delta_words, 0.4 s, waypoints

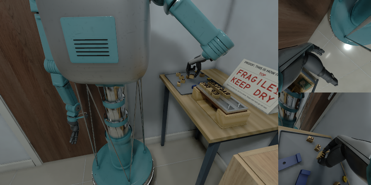R 333 402 861, 0 100 0, -83 0 55, 12, tips 15 27 124, 16 65 125, 7 44 65. L -435 726 611, -4 57 -82, 25 -79 -56, 96, tips 15 12 123, 21 -106 124, 4 -106 125. Base. Camera 1268, -1 52 85, 100 3 0

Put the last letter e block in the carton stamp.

R right 1 up 30 near 37 cw 16 close 12t501513497i502487496m500501498 Lt500500500
